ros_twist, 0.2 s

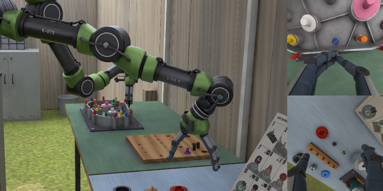R 707 -236 134, 0 -1 -100, 94 -34 0, 126, tips 0 -75 146, 12 74 147, -12 74 147. L 380 704 100, -1 -8 -100, -5 100 -8, 1, tips 0 10 145, 12 -8 147, -12 -8 147. Base. Camera 668 -1392 567, -10 97 -20, 99 11 3

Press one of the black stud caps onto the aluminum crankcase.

right_twist: {linear: {x: 0.000, y: 0.000, z: 0.000}, angular: {x: 0.00, y: 0.00, z: 0.00}}
right_gripper: {position: 0.126}
right_thumb: {thumb_x: 0.000, thumb_y: 0.000, thumb_z: 0.000}
right_index: {index_x: 0.000, index_y: 0.000, index_z: 0.000}
right_middle: {middle_x: 0.000, middle_y: 0.000, middle_z: 0.000}
left_twist: {linear: {x: 0.001, y: 0.001, z: -0.007}, angular: {x: 0.00, y: 0.00, z: 0.00}}
left_gripper: {position: 0.000}
left_thumb: {thumb_x: 0.000, thumb_y: 0.000, thumb_z: 0.000}
left_index: {index_x: 0.000, index_y: 0.000, index_z: 0.000}
left_middle: {middle_x: 0.000, middle_y: 0.000, middle_z: 0.000}
cmd_vel: {linear: {x: 0.000, y: 0.000}, angular: {z: 0.00}}
